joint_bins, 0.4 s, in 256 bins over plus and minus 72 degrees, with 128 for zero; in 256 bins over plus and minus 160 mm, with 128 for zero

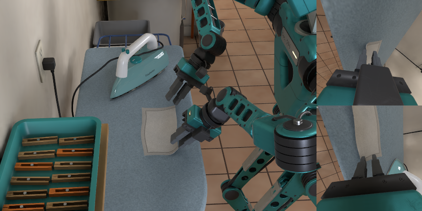R joints 111 28 -120 131 -132 62 24, 419 -45 926, 59 22 -78, 80 0 61, 19. L joints 112 56 -124 139 -134 56 5, 418 151 927, 59 -22 -77, 79 0 61, 18. Torso joints 159. Camera 509 1057 1743, -3 -79 -61, -100 5 -1

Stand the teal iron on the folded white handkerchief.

137 133 134 136 140 132 125 52 139 136 132 136 142 133 121 50 128
